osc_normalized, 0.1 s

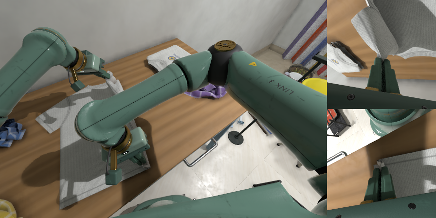R 289 38 849, -17 -26 -95, -21 95 -23, 3. L 621 145 920, 40 -35 -84, 33 92 -22, 3. Base. Head -10 55. Camera 172 -12 1279, 57 -10 -82, -17 -98 0

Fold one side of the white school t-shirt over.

[-0.004, 0.036, -0.010, -0.030, -0.005, 0.000, 1.00, -0.020, 0.085, -0.043, -0.031, -0.002, 0.000, 1.00, 0.000, 0.000, 0.000, 0.000, 0.000]
